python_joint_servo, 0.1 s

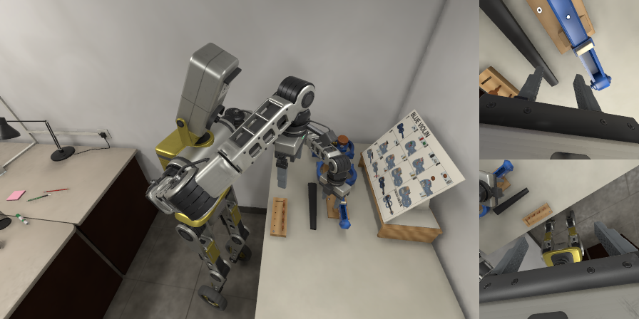R joints 130 18 -87 73 -55 114 -116, 397 -73 495, 0 0 -100, 0 -100 0, 110. L joints 70 34 -69 85 72 -97 108, 505 177 123, 1 0 -100, 87 -48 1, 51. Torso joints 483. Base. Camera 524 -513 931, -40 63 -66, 88 47 -9
right.servo_j([2.274, 0.320, -1.513, 1.282, -0.966, 1.996, -2.025])
right.gripper.move(0.110)
left.servo_j([1.214, 0.592, -1.212, 1.482, 1.254, -1.687, 1.882])
left.gripper.move(0.051)
torso.move(0.483)
base.move(0.000, 0.000, 0.000)

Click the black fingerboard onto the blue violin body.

left.servo_j([1.165, 0.599, -1.186, 1.563, 1.234, -1.707, 2.257])
